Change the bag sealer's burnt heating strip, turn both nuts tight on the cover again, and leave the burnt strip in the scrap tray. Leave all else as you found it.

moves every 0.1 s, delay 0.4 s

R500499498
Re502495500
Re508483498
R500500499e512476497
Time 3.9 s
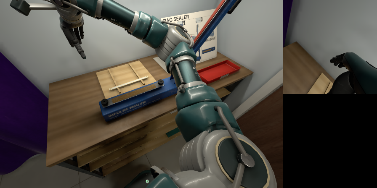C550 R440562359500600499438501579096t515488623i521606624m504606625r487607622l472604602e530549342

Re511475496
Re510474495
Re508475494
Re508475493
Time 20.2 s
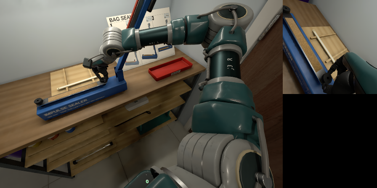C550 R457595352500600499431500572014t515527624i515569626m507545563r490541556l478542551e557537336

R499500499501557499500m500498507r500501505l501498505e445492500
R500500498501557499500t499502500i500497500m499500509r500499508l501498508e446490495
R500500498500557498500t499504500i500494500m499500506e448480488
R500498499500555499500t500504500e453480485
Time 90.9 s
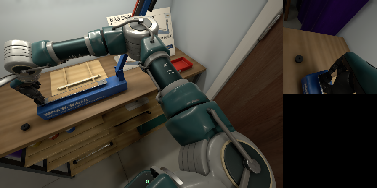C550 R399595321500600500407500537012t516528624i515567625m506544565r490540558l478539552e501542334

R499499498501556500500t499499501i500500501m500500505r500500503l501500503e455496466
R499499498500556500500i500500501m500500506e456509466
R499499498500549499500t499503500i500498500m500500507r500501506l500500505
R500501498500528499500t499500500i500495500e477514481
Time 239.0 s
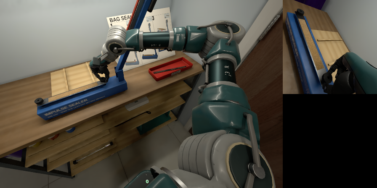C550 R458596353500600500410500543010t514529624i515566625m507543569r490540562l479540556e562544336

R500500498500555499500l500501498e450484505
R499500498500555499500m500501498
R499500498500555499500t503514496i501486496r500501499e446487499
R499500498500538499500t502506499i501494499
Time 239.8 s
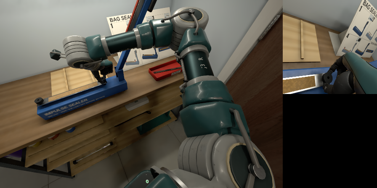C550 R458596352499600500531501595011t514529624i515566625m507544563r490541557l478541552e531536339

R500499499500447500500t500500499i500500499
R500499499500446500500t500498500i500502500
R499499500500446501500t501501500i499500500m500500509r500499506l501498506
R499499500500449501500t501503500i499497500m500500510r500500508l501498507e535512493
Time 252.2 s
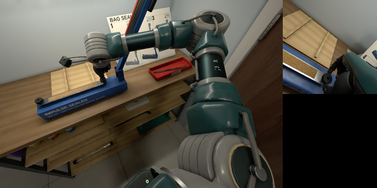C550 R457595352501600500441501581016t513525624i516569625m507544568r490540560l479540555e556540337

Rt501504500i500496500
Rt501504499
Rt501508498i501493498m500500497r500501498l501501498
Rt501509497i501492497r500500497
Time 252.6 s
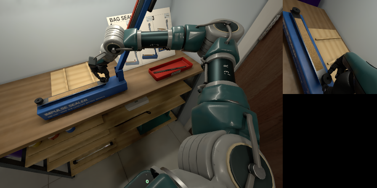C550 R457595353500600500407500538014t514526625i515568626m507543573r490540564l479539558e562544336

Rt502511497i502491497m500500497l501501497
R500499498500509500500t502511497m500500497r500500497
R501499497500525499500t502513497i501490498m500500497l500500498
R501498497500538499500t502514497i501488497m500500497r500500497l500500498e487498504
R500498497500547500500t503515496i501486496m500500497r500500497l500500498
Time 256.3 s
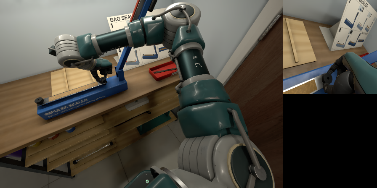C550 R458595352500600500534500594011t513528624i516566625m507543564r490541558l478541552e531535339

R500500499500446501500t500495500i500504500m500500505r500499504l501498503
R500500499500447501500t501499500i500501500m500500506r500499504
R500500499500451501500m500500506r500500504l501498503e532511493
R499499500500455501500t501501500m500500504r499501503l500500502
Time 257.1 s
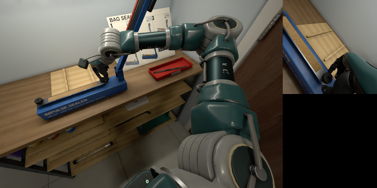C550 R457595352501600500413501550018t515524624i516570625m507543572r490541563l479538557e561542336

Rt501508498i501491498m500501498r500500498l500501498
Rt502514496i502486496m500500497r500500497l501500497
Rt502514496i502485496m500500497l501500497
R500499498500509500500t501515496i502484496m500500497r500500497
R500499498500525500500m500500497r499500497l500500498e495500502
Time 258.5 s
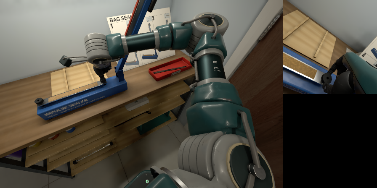C550 R458596352499600499480501598010t515529624i515565625m507544565r490541558l478541553e543538339

R500499499500478499500t501498500i500501500
R500500500500458500500t501498500i500501500
R501500500500448500500t500498500i500502500
R501500499500446500500t500498500e551509496
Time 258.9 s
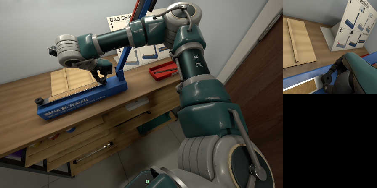C550 R458595352500600500534500594012t513528624i515567625m507544564r490541558l478541552e531535339

R500500499500446500500t500498500i500502500
R499500499500447501500t501503500i500497500m499500510r500499508l501498507
R499500499500451501500t501503500
R500499500501455501500t501508498i501492498m500500505r500500504l501499504
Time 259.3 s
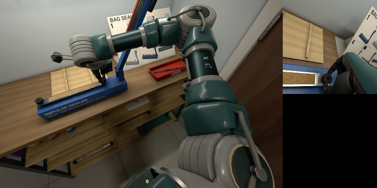C550 R458595352501600500477501597015t514526624i515568625m507544564r490541558l478541553e548537339

R499499500500466502500t500499500i500499500m500500502r500501501l500500501
Rt500504499i501493498
R500499498500506500500t500510498i501488497m500500498r500501498l500500498
R500499497500526499500t501516496i502484495m500500497r500500497
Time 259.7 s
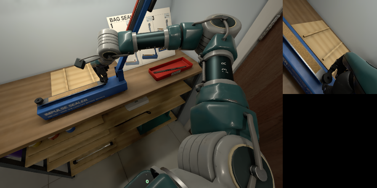C550 R457596352501600500418501557013t515527624i515568626m506543573r490540565l479539559e561542336

R500499497500539500500m500500497l501500497e487498504
R500499498500547500500m500500497r500500497
R500499498500552500500m500500497l501501498
R499499498500555500500t504513496m500500497r500500497l500500498
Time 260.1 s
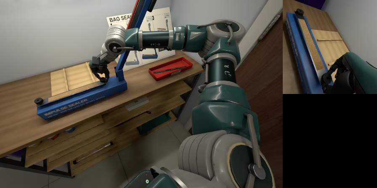C550 R457596352501600500411501546011t514529624i515566625m506543572r490541564l479539558e561543336

R499499498501556499500m500500497r500500497l500500498e448483504
R499499498501556499500
R499498498501552499500t503511497i502489497m500500498l500500499e450486498
R499498499501531499500t501504499i501496499m500500501r500500501
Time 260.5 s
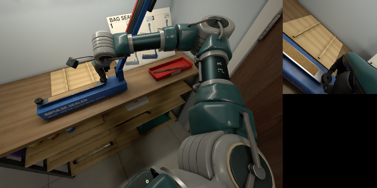C550 R458596352500600499461501592010t513529624i515565625m506543568r490541561l479540555e548540339

R499498499501506499500t499500500i500501500l500500501
R500499500500478500500t501499500i500501500
R500499500500458500500t501498500i500501500
R501499499500449500500t501498500i500502500e549504498
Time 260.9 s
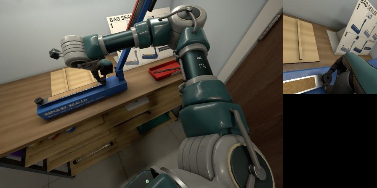C550 R458596352500600500533500594010t513529624i515565625m507543566r491540559l479540553e530535339

R501500499500447500500t500498500
R500500499500446501500t500497500m500500502r500500502l500500502
R500500499500447501500t501499500m500500504l500499502
R500499500501451501500t501499500m500500502r500500502l501499503
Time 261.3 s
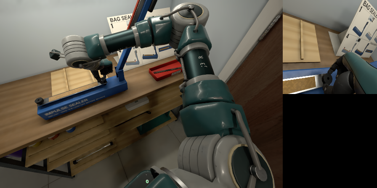C550 R458596352501600500496500600014t514527624i515568625m507543567r491540560l479540554e543536339

R499499500501455501500m500500502r500500502
R499499500500467501500t501504500i500496500m500500504r499500504l500500503
hold
Ri500496500
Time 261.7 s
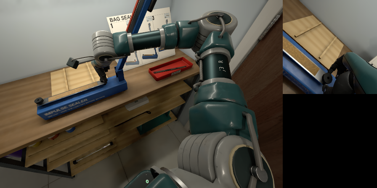C550 R458596352501600500428501569017t514524624i515570625m507543570r491540562l479539556e559541337

Rt500499500i500499500r500500501
Rt501504499i501495499m500500499r500500499l500501499
Rt501506499i501494498m500500497r500500497l501500497
Rt501505499l501501497
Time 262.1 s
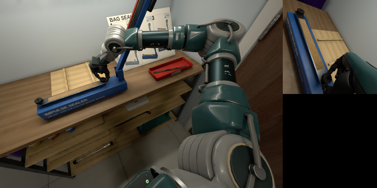C550 R457596353501600500407500538013t515527624i515567625m507543574r490540566l479539559e562543336

R500499498500509500500t501506499i501494499m500500497r500500497e500494499
R500499498500525500500m500500497r500500497l501500498e494499502
R500498497500538500500i501493499m500500497l500500498
R500499498500547500500t501507499i500491498m500500497r500500497l500500498
R500499498500552499500t502508498i501490497m500500497l500501498
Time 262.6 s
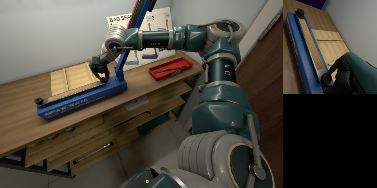C550 R457595353500600500409500542012t515528624i515566625m507543571r490540563l479540556e562542336

R499499498500555499500t502510498i501489497m500500497r500501497l500501498
R499499498501555499500t503512497i502488496m500500497l500501498e449484504
R499499498501555499500t503514496i502487496m500501498r500501498l500501498
R499498498501552499500t503511497i502490497
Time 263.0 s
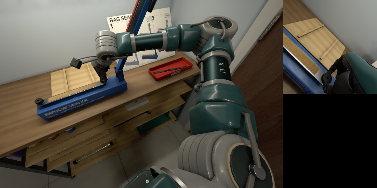C550 R458596352500600499452501588011t514528624i515565625m507543566r490540559l479540554e553541338

R499498498500531499500t501504499i500497499m500500501r500500501l500500501
R500498499500505499500t500499500i499501500e494497499
R501499499500478500500t501498500i500501500
R501500499500458500500t501498500i500502500
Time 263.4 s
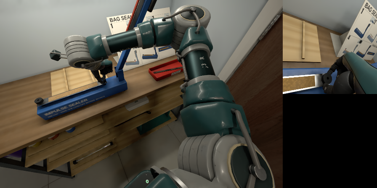C550 R458595352500600500528500596011t513528624i516565625m507544564r490541557l478541551e532536340

R501500499500448500500t500498500i500502500
R500500499500447500500
R500499499500447500500m500500501e547511494
R500500499500447501500t501502500i500498500m499500510r500499508l501498507
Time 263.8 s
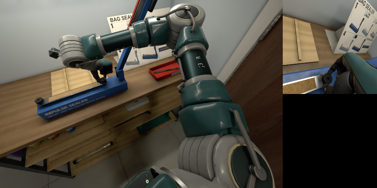C550 R458596352500600500496501600015t514526624i515568625m507544565r490541558l478541553e538536339

R500499499500450501500t501504500i500496500
R499500500500455501500i500501500
R499499500500467502500t501500500i500498499
R499499500500485502500t501505499i501493498m500500499r500500499l500500499
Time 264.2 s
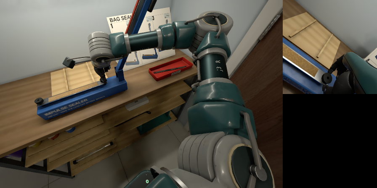C550 R458596352501600500434501575016t514525624i515569625m507543568r490540560l478540554e557541338

R500499499500506501500t501511497i502487497m500500497r500500497l500500497
R500500498500525500500t501515496i502485496m500500497l501500497
R500500498500538499500m500500497r500500497l501501497e487497504
R500500498500547499500m500500497r500500497
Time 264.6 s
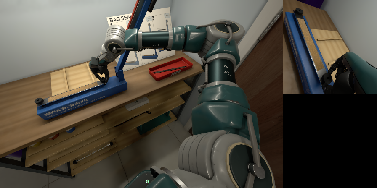C550 R457596353500600500407500537012t515528624i515567625m506543574r490540566l479539559e562544336

R500500498500553500500t503513497m500500497r500500497l500500498
R500499498500555500500m500500497r500500497l500500498
R499500498500555499500m500500497l500500498e449486505
R499500498500555499500m500500497r500501497l500501498
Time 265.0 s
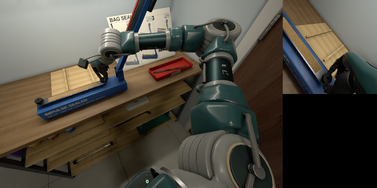C550 R457596352500600500436500577010t514529624i516565624m506543570r490540562l479540555e557542338

R499499498500551499500t502510497i501491498r500501498e450487498
R500499498500531499500t501504499i500497499m500500501r500500501l500500501
R500499498500506499500t501500500i500501500m500500502
R501500499500478499500t501499500i500501500
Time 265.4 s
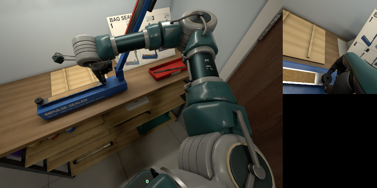C550 R457596352499600500519500598010t514529624i515565624m506543565r490541558l479540553e537538340

R500500499500458499500t501498500i500501500
R501500499500448500500t500498500i500502500e548505498
R500500499500446500500i501501500
R500499499500446500500
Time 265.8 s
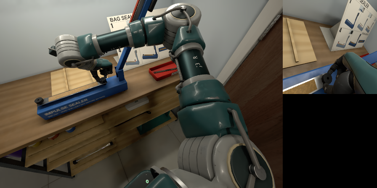C550 R458595352500600500523500597012t514528624i515567625m506543567r490540559l479540554e534535339

R500499499500447501500t501502500i500500501m500500507r500500507l500499506
R500499499500451501500t501504500i499498500
R499499500500455501500i499497500
R499499500500466502500t501501500i500498500
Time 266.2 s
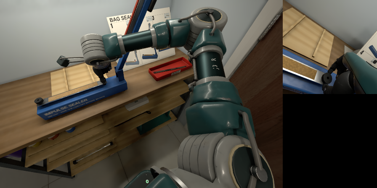C550 R457596352501600500450501587015t514526624i516568625m506543567r490540559l479540554e552539338

R499499500500484502500t501506499i501493499m500500499r500500499l501500499e506501498
R500500499500506501500t501512497i502488497m500500497r500500497l501500497
R500500498500526500500t501514496i502486496e494501502
R500500498500539499500t501516496i502485496m500500497r500500497l501500497
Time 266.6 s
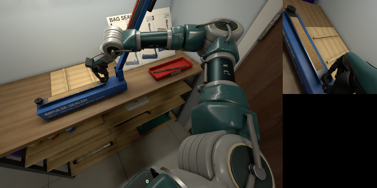C550 R457595352501600500408500540012t516528624i515568625m506543574r490540566l478539560e562544336

R500500498500547499500m500500497r500500497
R500499498500552500500m500500497l500500498
R499499498500555500500m500500497r499500497l500500498
R499500498500556499500e449486505
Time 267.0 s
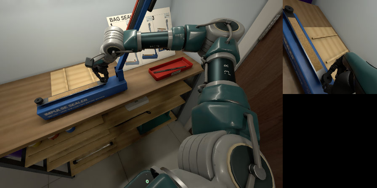C550 R457596352500600500423500564009t515530624i516566625m506543571r491540563l479539557e559543337

R499500498500556499500t503514496i501487496m500500497r500501497l500501498
R500499498501552499500t504513496i501489496m500500497l500501498e450487498
R500499499501533499500t504512497i501490497r500501498
R500499499500513499500m500501498l500501499
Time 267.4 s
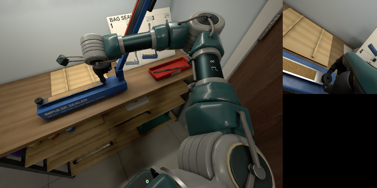C550 R457595352499600499490501600010t514530624i516565625m506543567r490540560l479539554e542538340

Rt503514496i501487497r499501499l500501499
Rt503515495i502486496m500501499
Rt502512496i502490497r500501499
R500499499500498500500t501504499i501497499r501500500
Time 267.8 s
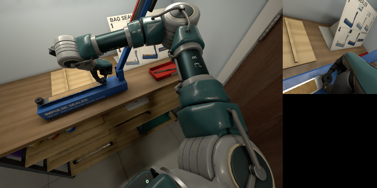C550 R458595352500600500538500592010t515529624i515566625m507544564r490541557l479540552e530535339

R499499499500492500500t500499500i500501500
R500499499500475500500t500499500i500502500
R500500500500457500500t500498500i500502500
R501500499500448500500t500498500i500502500
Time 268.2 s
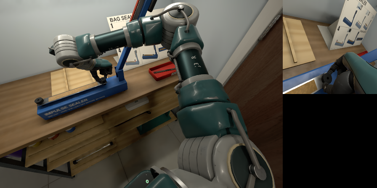C550 R458596352500600500538500593011t516529624i516566625m507545563r490542557l478541551e529535339

R501500499501447500500t499496500i500503500e550508496
R500499499501447501500i500501500
R500499499500447501500m500499505r499500503l500499503
R500500499500450501500t499500500m500498507r499499504
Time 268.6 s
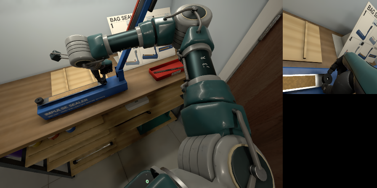C550 R458596352501600499486501599015t516526624i515568625m507545563r491542557l478541551e543537339

R499499499500455501500m500498507l501498504
R499499499500467501500t500505500i500496500m500500507r500499507l501499506
R499499500500484501500t500505500
R500500499t500505500l500500503
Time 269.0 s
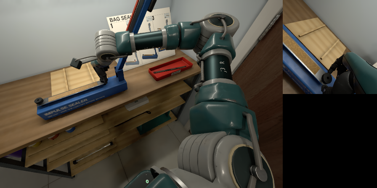C550 R457596352501600500422501563018t515523624i515569625m507543567r490541559l478540554e559541337

Rt500502500r500500501
Rt501507498i501493498m500500499r500500498l500500499
Rt502513496i502487496m500500497r500500497l501500497
Rt502514496i502485496r500500497
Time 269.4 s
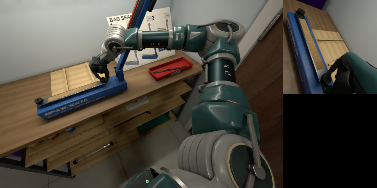C550 R457596353501600501407500537012t515528625i515567625m507543574r490540566l479539559e562544336

R500499498500508500500t502523492i503477492m500500497r500500497l501500497
R500498498500521500500t504534485i506466484m500500497r500500497e496492500
R500498498500531500500t504535484i506466483m500500497r500500497l500500498
R500498498500535500500t505535484i507465483m500500497r500500497l500500498
R500498498500537500500t505534485i506467484m500500497l500501498
R500498498500537500500t505532486i505468485m500500497r500501497l500501498
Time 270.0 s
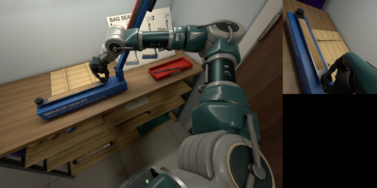C550 R457596352500600500413500549009t515530624i515565625m507543570r490540562l479539556e561542336

R500498498500537499500t505530488i505470487m500500497l500501498
R500498498500537499500t505527489i504473489m500501498e467489504
R499498498500536499500t505526490i503474490m500501498r500501499l500501499
R499498498500536500500t504524491i504476491m500501499
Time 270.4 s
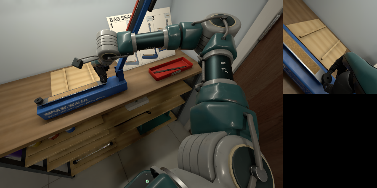C550 R458595352500600500449500586008t514530624i516565625m507543566r490540558l479540553e554539338

R499498499500537500500t504523492i504477492r499501499l500501499
R499498499500537499500t504521493i504478493r499501499
R499498499500529499500i504480493r500502499
Rt504520493i503481493
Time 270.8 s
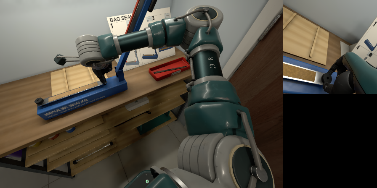C550 R458596352500600499493501600009t514530624i515565625m507544563r490541557l478541551e540536339

R500498499500504500500t505518494i502483494r500501500
Rt506519494i502482494
Rt506521493i502481493
R500498498500498500500t503511497i501490497
